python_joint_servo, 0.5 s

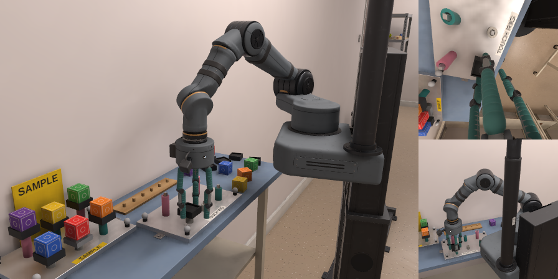R joints 60 -121 52 87 -12 48 91, 350 237 55, 0 1 -100, -69 -72 -1, 56. Torso joints 793. Base. Camera 46 1133 543, 27 -92 -29, -96 -28 0
arm.servo_j([1.052, -2.105, 0.901, 1.517, -0.215, 0.833, 1.593])
arm.gripper.move(0.056)
torso.move(0.793)
base.move(0.000, 0.000, 0.000)

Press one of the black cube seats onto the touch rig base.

arm.servo_j([0.981, -2.049, 0.917, 1.556, -0.206, 0.779, 1.622])
arm.gripper.move(0.047)
torso.move(0.792)
